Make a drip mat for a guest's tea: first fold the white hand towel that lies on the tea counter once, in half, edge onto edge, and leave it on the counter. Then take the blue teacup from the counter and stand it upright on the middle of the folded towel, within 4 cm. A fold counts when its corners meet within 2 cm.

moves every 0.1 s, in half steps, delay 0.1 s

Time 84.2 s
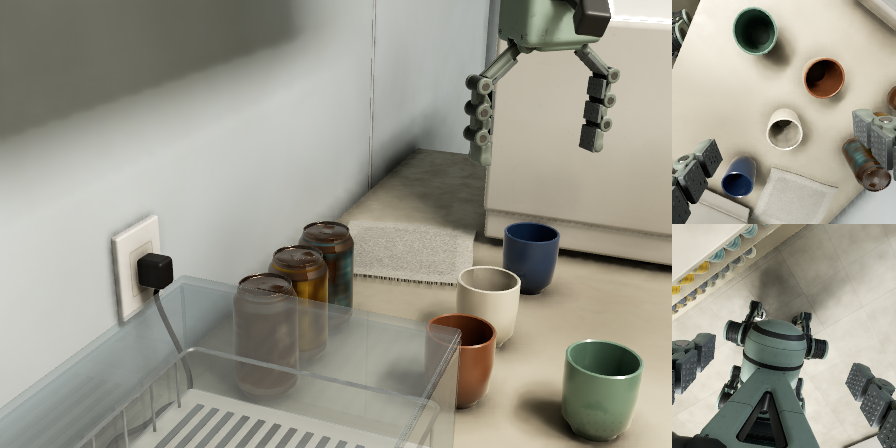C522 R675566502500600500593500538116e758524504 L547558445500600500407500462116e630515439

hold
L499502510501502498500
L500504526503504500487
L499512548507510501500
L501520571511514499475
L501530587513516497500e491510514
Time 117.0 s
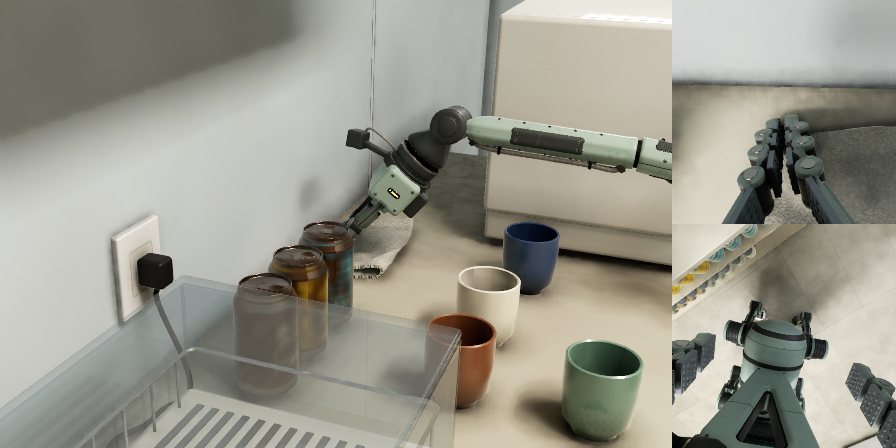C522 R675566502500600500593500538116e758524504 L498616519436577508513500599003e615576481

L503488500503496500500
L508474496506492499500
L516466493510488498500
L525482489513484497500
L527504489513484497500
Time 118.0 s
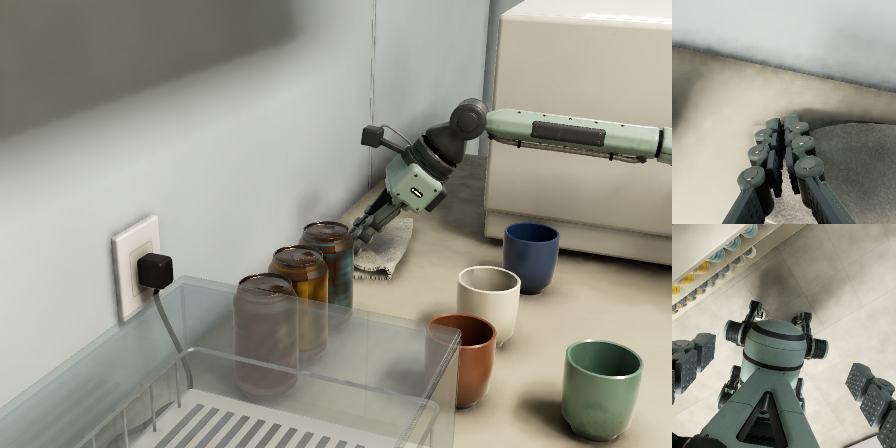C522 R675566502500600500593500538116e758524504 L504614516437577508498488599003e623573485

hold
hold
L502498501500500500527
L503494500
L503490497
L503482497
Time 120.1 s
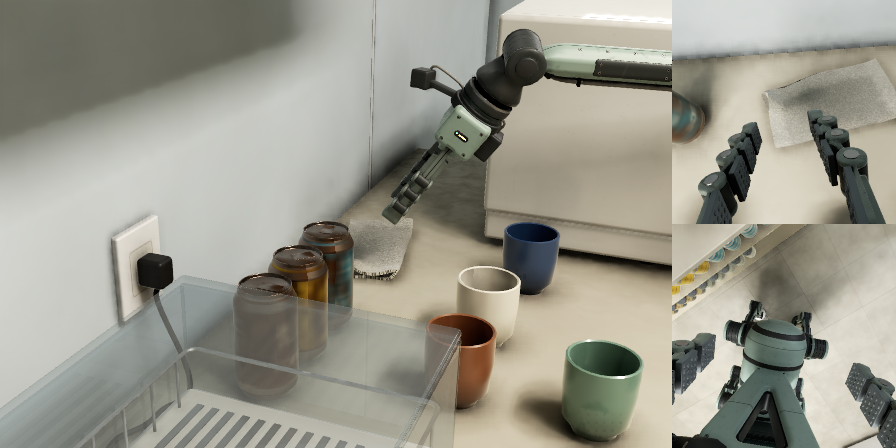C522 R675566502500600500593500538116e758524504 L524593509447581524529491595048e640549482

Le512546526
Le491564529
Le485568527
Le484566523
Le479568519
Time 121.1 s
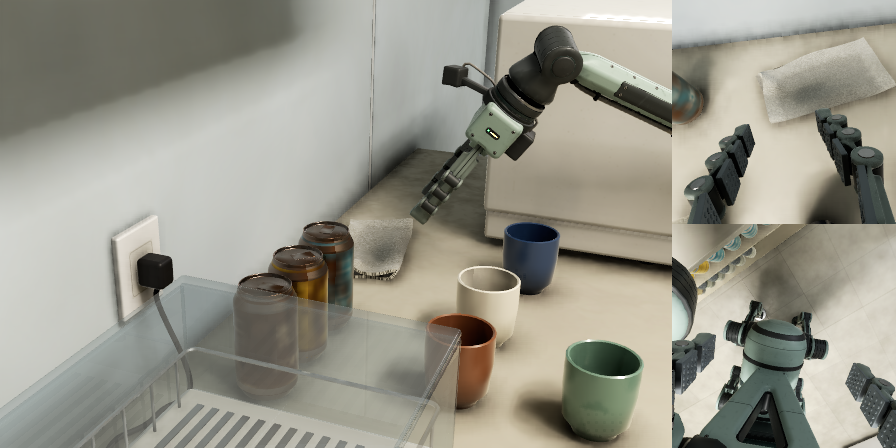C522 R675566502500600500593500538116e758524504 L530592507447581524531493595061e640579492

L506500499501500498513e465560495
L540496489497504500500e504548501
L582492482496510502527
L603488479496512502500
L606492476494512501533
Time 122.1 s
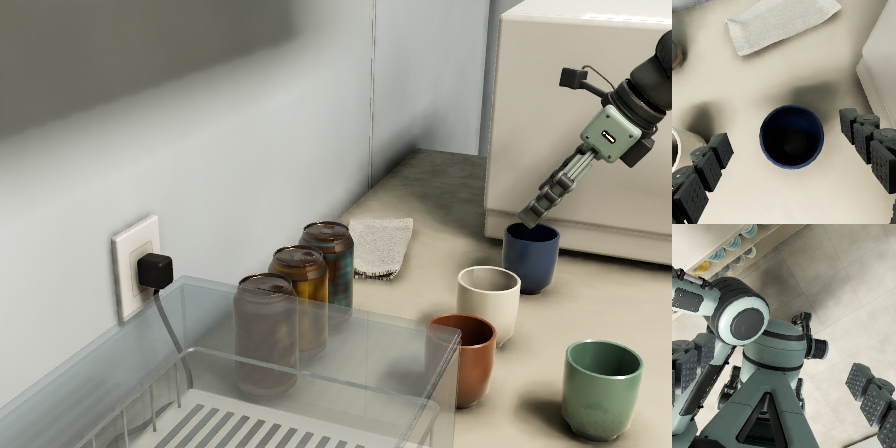C522 R675566502500600500593500538116e758524504 L566592500448581527545499589100e659600495

hold
L501498498
hold
hold
hold
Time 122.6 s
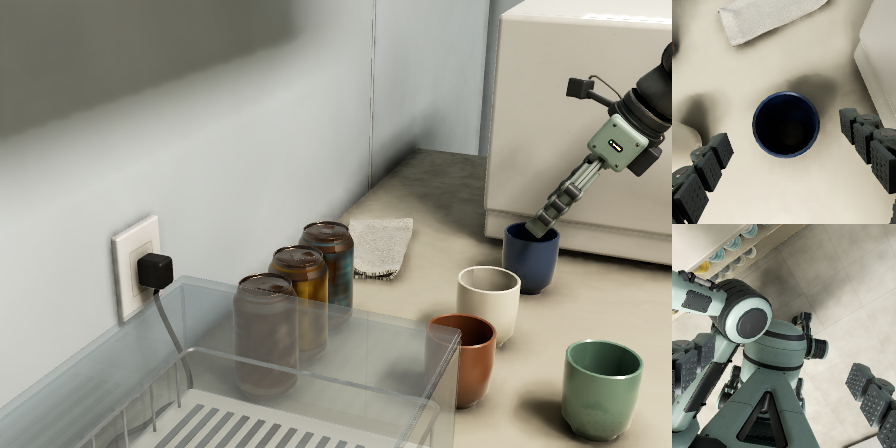C522 R675566502500600500593500538116e758524504 L567594500450582527547500588100e659603494

L499504502498504499500
L496510502498510496500
L492522504495518493500
L489534507494524492500
L486546507495518493500
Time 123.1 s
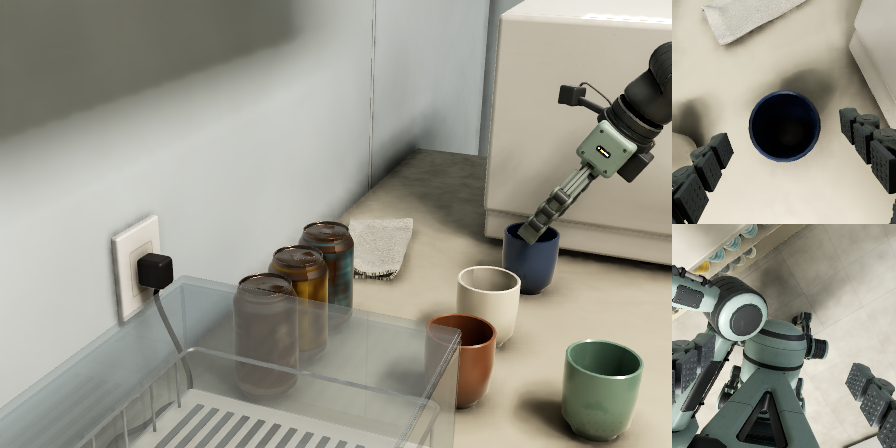C522 R675566502500600500593500538116e758524504 L566598501456585529555500583100e657602494

L486554507498510496500
L491548505
L493536505
L496524505
L497512503
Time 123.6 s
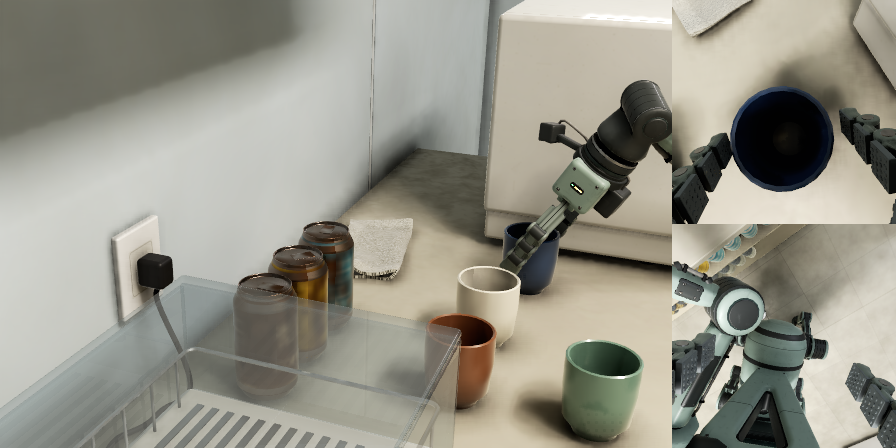C522 R675566502500600500593500538116e758524504 L563610502460586531561500579100e655607494

L499504502
L500502500
L500502500500500500460
L500500500500500500460
L502498501500500500460
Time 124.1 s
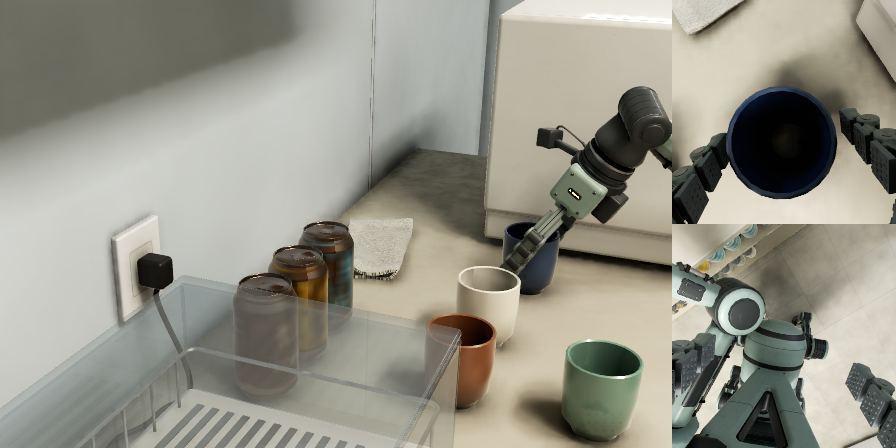C522 R675566502500600500593500538116e758524504 L563611503460586531561500579100e656609493

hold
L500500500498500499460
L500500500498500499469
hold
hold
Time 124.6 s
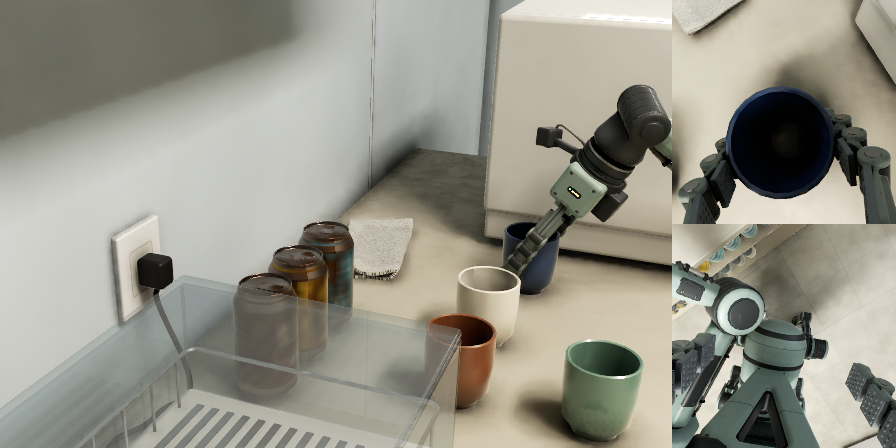C522 R675566502500600500593500538116e758524504 L563611503460587530561500579067e655608493

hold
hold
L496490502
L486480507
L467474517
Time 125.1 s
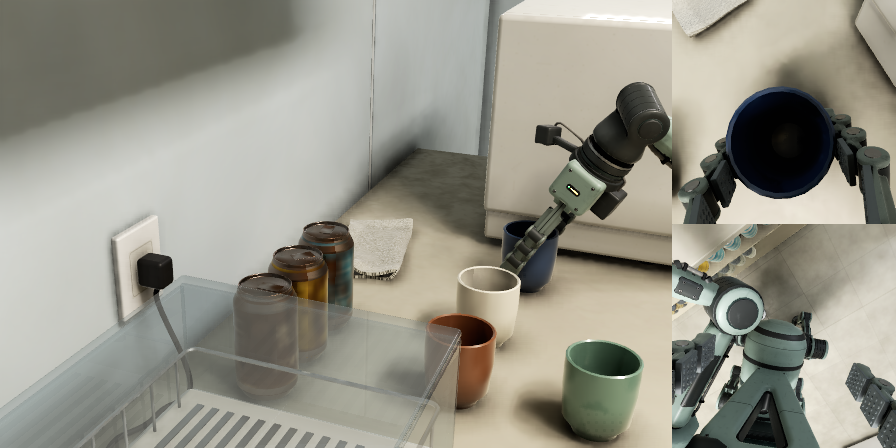C522 R675566502500600500593500538116e758524504 L562610503461587530561500579067e655608493

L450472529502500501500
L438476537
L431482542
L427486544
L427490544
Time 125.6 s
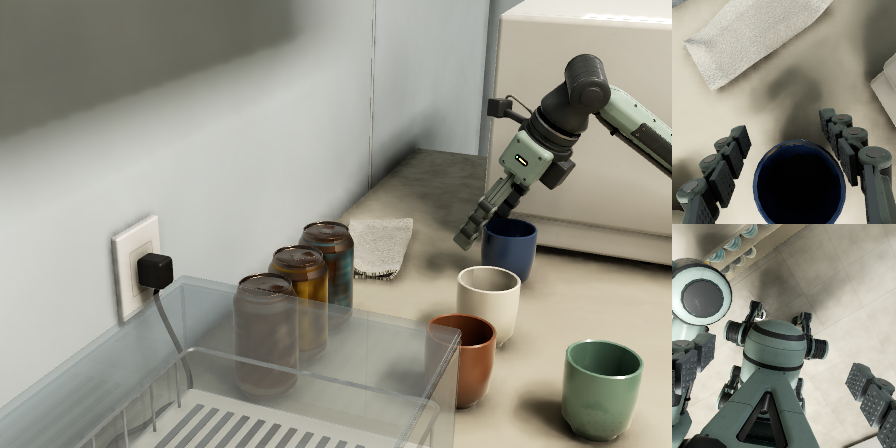C522 R675566502500600500593500538116e758524504 L547604512461587530561500579068e642600493

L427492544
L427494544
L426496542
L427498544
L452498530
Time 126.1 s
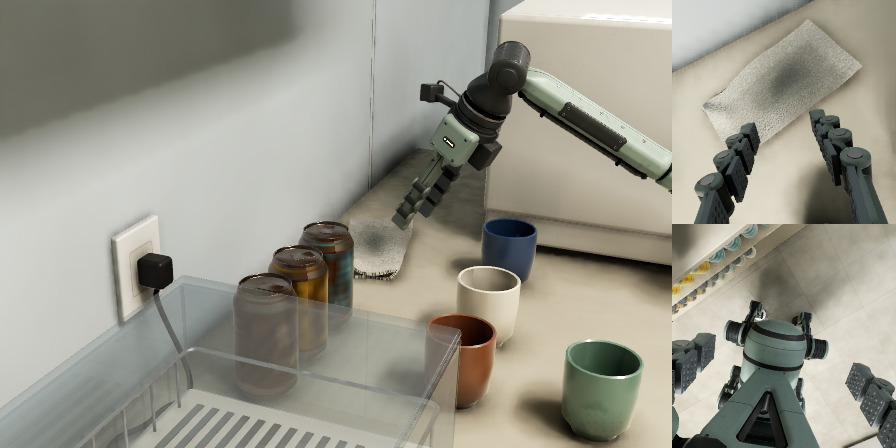C522 R675566502500600500593500538116e758524504 L526602524461587530561500579051e624590488

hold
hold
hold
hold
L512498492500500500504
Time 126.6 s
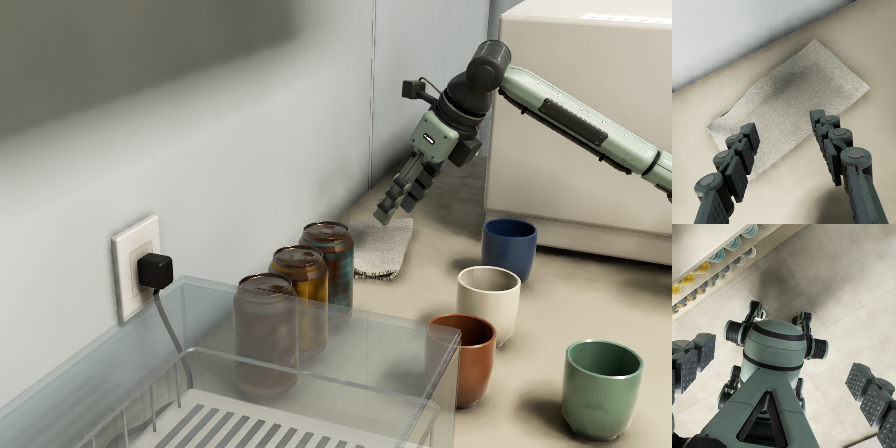C522 R675566502500600500593500538116e758524504 L522602526460586531561500579051e619587485

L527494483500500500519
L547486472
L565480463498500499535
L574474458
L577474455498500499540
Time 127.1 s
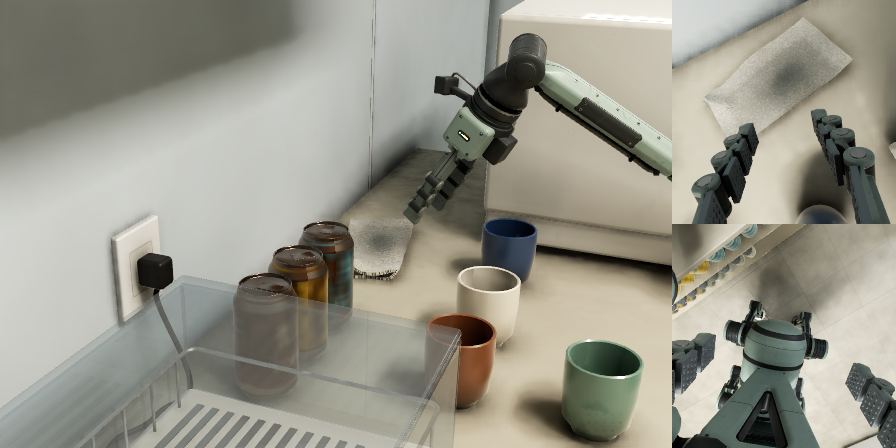C522 R675566502500600500593500538116e758524504 L534598519460586531561500579059e628590489

L577476455498500499534
L575476453498500499523
L575482453
L571492458
L550506471
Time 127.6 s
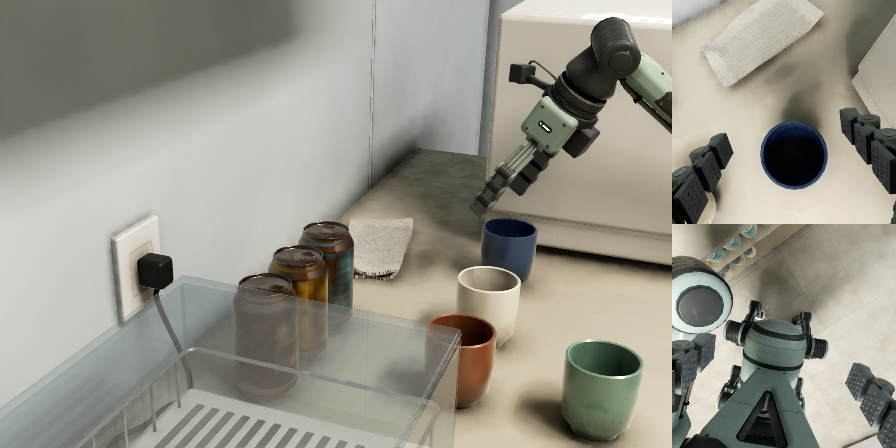C522 R675566502500600500593500538116e758524504 L555592507460586532561500579100e644593494

L524518486e510520501
L508514494e503514500
L501506498
hold
hold
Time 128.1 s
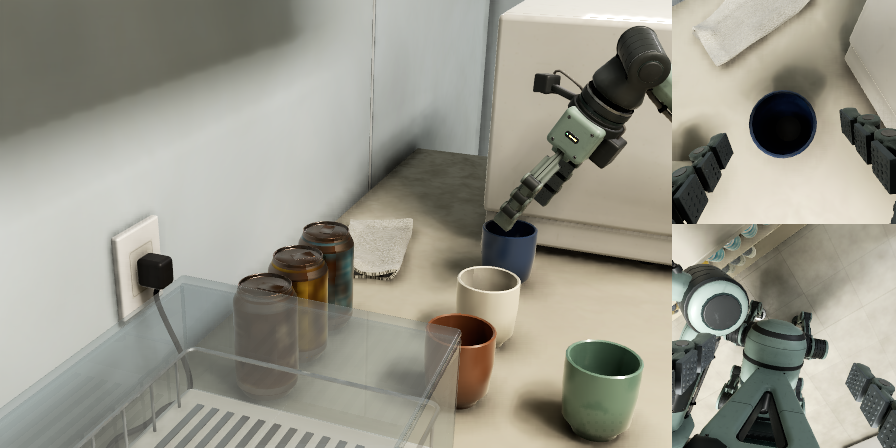C522 R675566502500600500593500538116e758524504 L561594504460586531561500579100e649596494

L496512502
L492526504498500499500
L489546507
L485558508
L486556507
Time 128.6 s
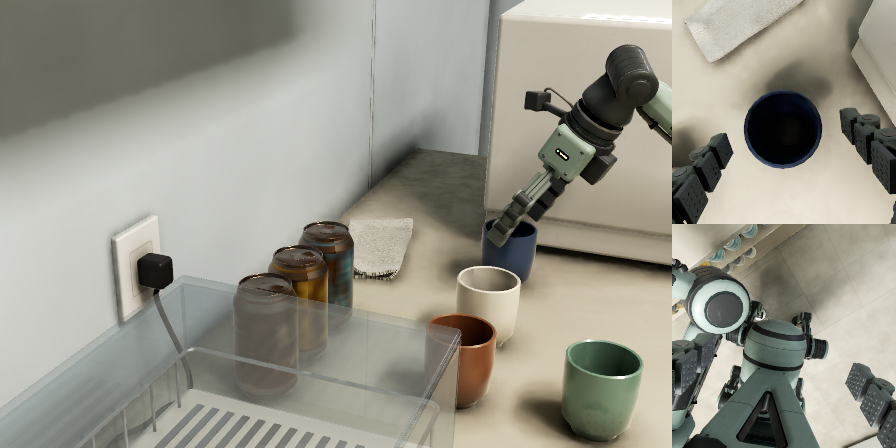C522 R675566502500600500593500538116e758524504 L559602505461587530561500579100e649599494

L491546505
L495530503
L497516503
L499506502
hold
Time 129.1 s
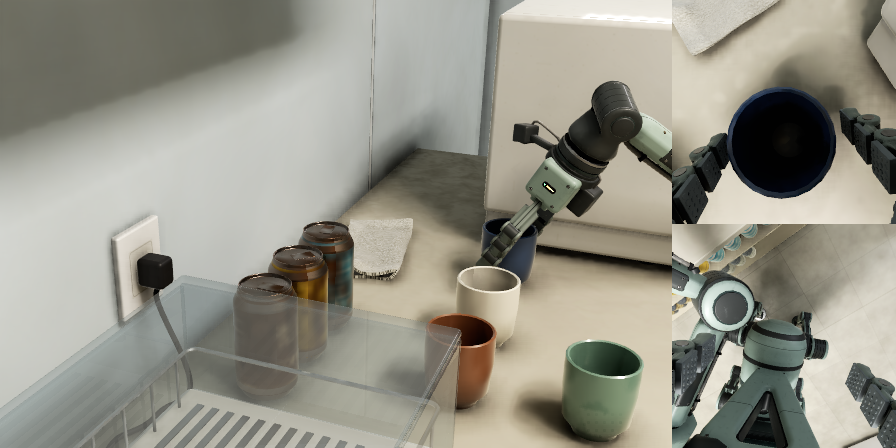C522 R675566502500600500593500538116e758524504 L557611506461587530561500579100e651606493

L500500500500500500460
L500500500500502500460
L500498500500502500460
hold
hold
hold
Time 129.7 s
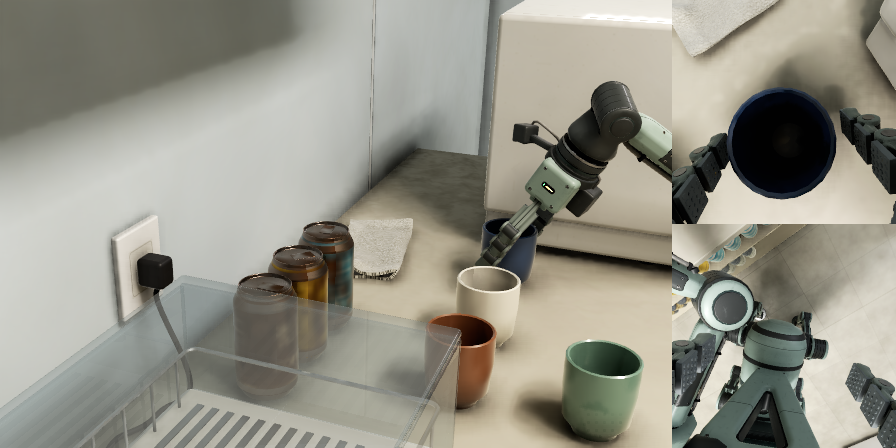C522 R675566502500600500593500538116e758524504 L556611506461587531562500579100e651606493

hold
hold
L500500500500498500460
hold
hold
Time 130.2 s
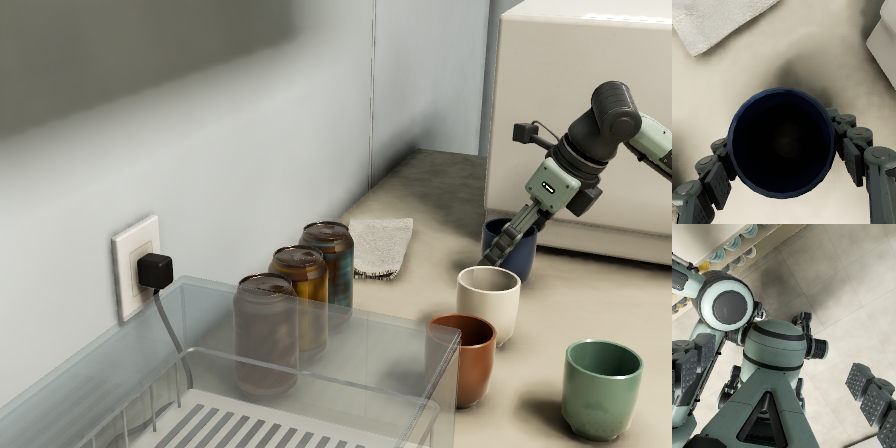C522 R675566502500600500593500538116e758524504 L556611506461587530561500579068e651606493

hold
hold
hold
L496490502
L488480508
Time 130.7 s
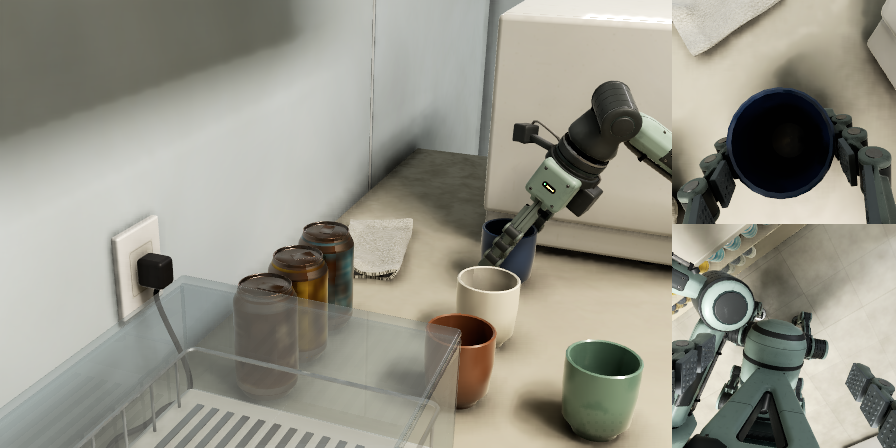C522 R675566502500600500593500538116e758524504 L556611506461587530561500579068e651606493

L468472520
L449470530
L434474539
L427480544
L425484544
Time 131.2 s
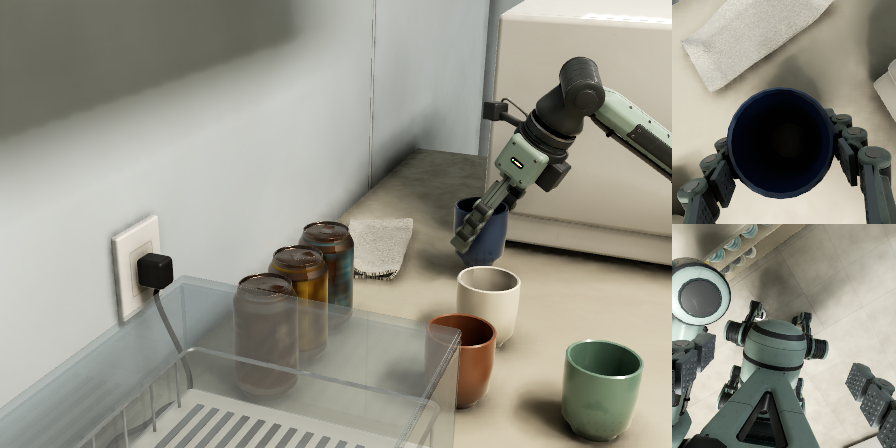C522 R675566502500600500593500538116e758524504 L546605513462587530561500579068e640598493

L423486545
L423490545
L423494545
L427496544
L436498540
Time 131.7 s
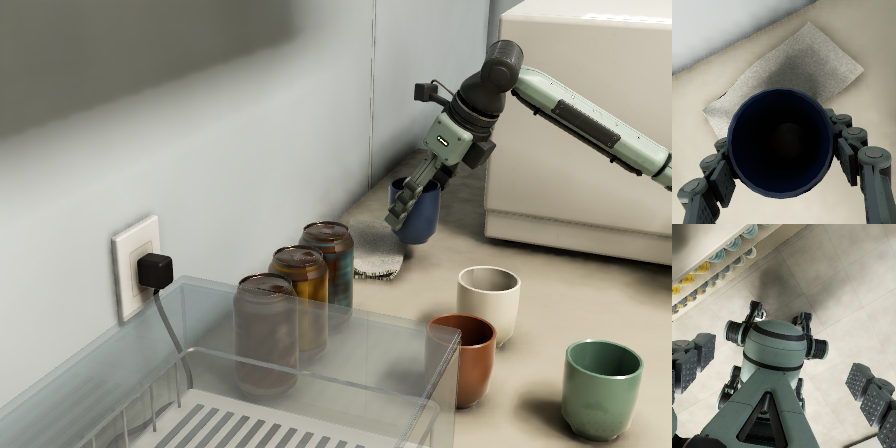C522 R675566502500600500593500538116e758524504 L524602525462588529561500579068e621587486

L453500528503502503500
L470502517
L485500508
hold
hold
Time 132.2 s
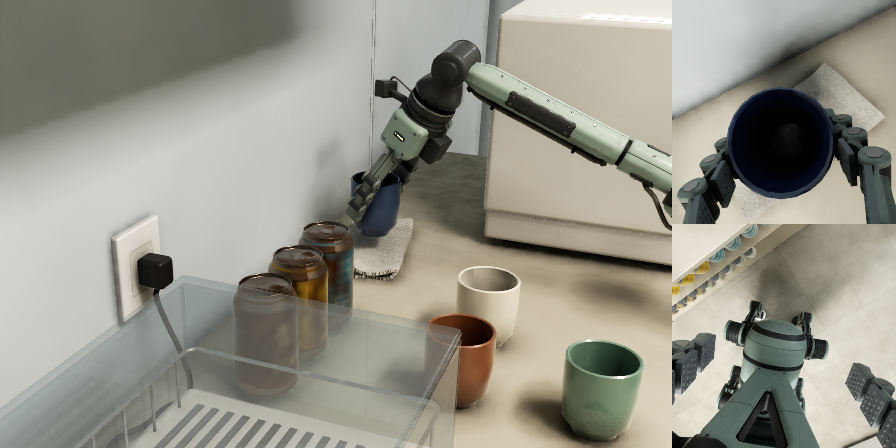C522 R675566502500600500593500538116e758524504 L513603531461587530562500579068e608580477

hold
L502512501
L503524500
L500528500499498502500
L500522500
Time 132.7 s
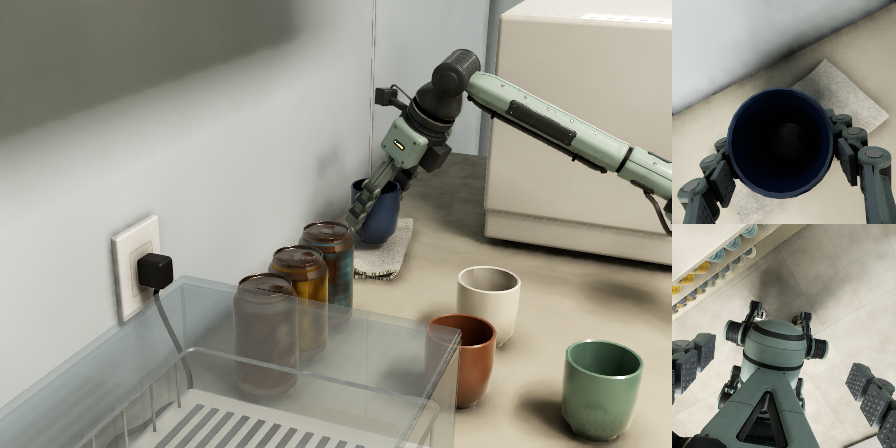C522 R675566502500600500593500538116e758524504 L513606531461587531562500579068e609582478

L501514498
L500508500
L500504500
hold
hold
L500502500500500500532
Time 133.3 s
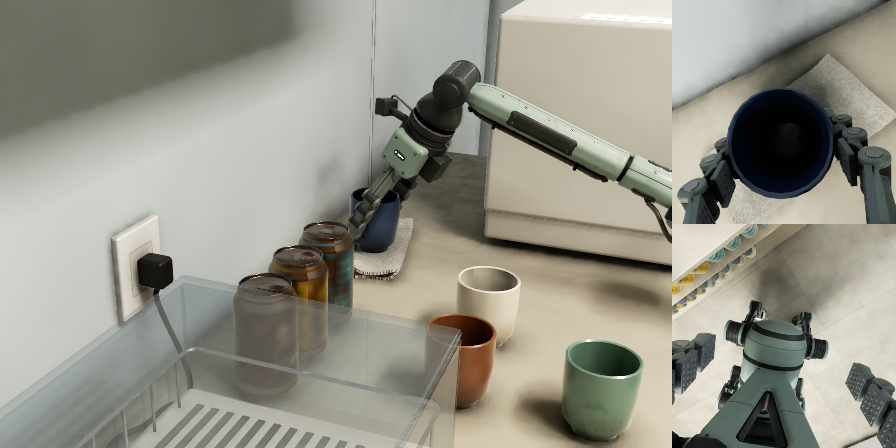C522 R675566502500600500593500538116e758524504 L513609532460587530561501579068e610585479

hold
hold
L500502500
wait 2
L500500500
hold
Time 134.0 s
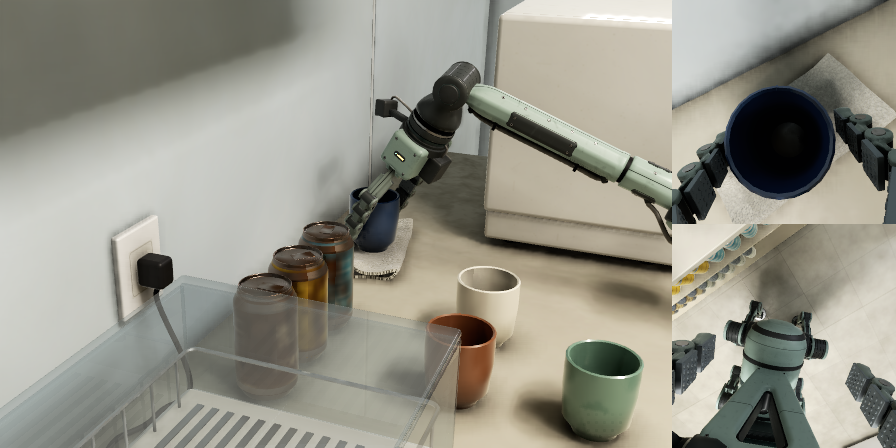C522 R675566502500600500593500538116e758524504 L513609532460587530561501579098e610585479

L500498500
L503486497
L507472495
L512450492
L515430489
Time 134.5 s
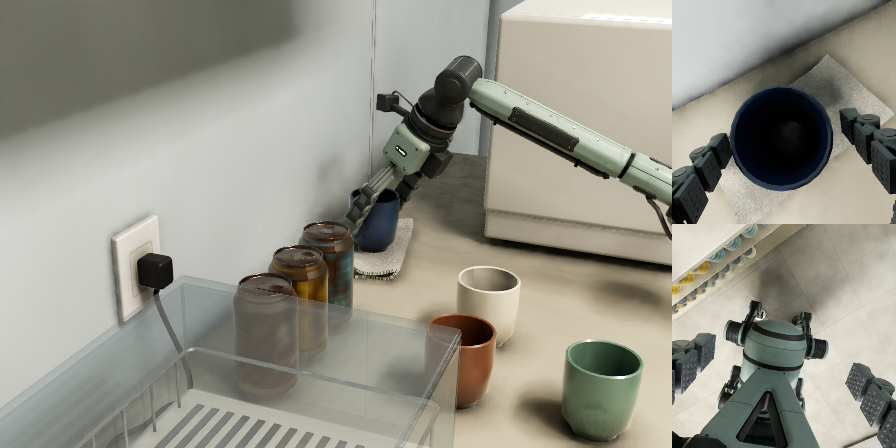C522 R675566502500600500593500538116e758524504 L514606531460587530561501579100e611584479

L517422486
L520422485
L520422485e498462490
L518428484e499464489
L514448486
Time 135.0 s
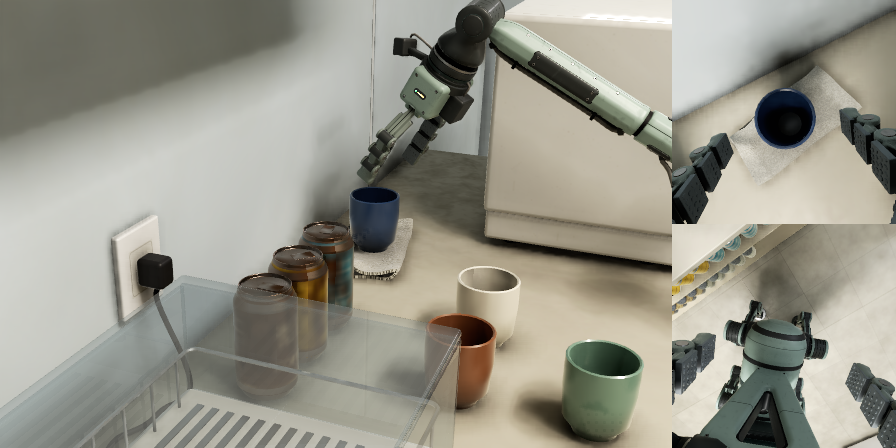C522 R675566502500600500593500538116e758524504 L519585527460587530561501579100e612573478

L513468490
L507486495
hold
hold
hold
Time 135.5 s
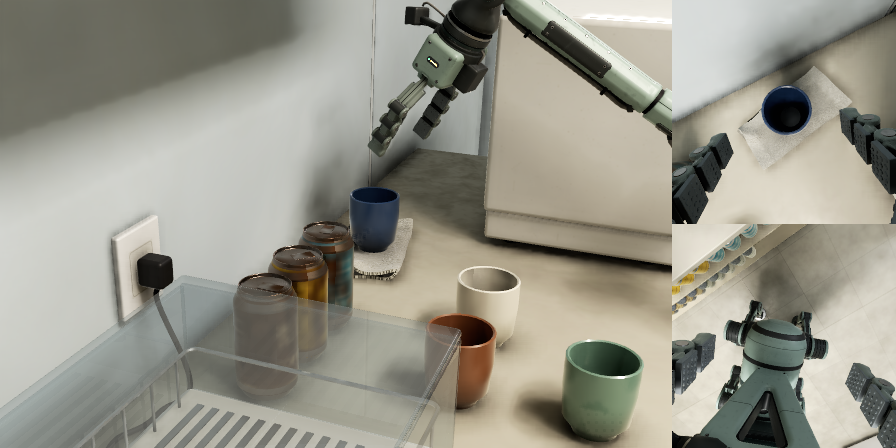C522 R675566502500600500593500538116e758524504 L522577525460587530561501579100e613569477

hold
hold
hold
hold
hold
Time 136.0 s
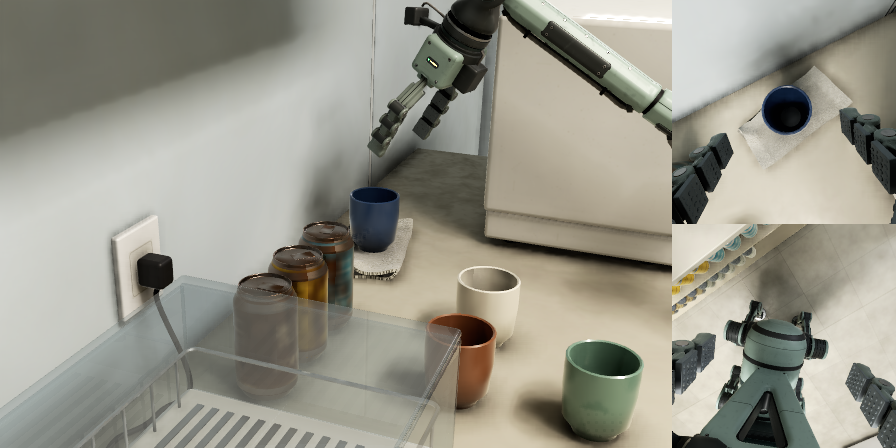C522 R675566502500600500593500538116e758524504 L522577525460587530561501579100e613569477

hold
hold
hold
hold
hold
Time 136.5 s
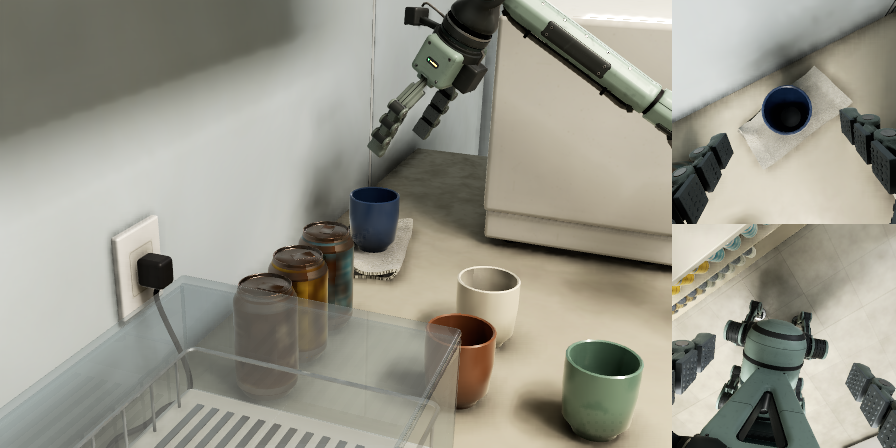C522 R675566502500600500593500538116e758524504 L522577525460587530561501579100e613569477

done
